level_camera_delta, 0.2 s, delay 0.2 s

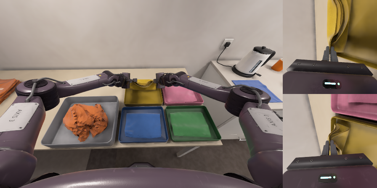R 112 569 611, -28 67 69, 9 73 -67, 4. L -88 565 607, 25 67 70, -6 73 -68, 4. Base. Head 0 50. Camera 694, 0 77 64, 100 0 0

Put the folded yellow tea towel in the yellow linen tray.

R501504492498497498499 L500503493498504502499 B500500500
